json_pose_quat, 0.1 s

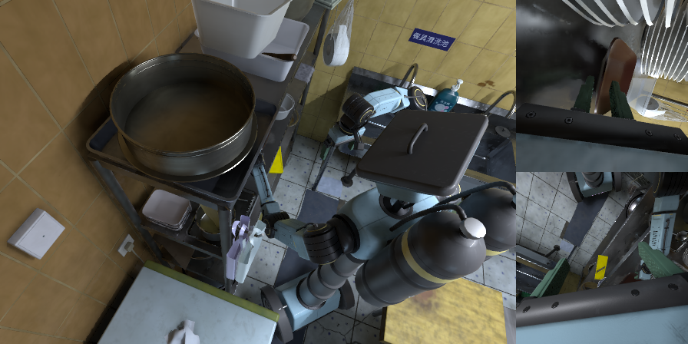R 292 11 393, 0 0 -100, 0 100 0, 110. L 670 152 31, 78 -30 -55, 42 -38 82, 26. Camera -154 595 1222, 47 -28 -83, -42 -91 7
{"right": {"position": [0.292, 0.011, 0.393], "rotation": [0.000, 0.000, 1.000, 0.000], "gripper": 0.110}, "left": {"position": [0.670, 0.152, 0.031], "rotation": [0.364, 0.772, 0.420, 0.308], "gripper": 0.026}}

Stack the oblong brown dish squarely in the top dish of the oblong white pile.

{"left": {"position": [0.670, 0.151, 0.030], "rotation": [0.362, 0.773, 0.420, 0.307]}}
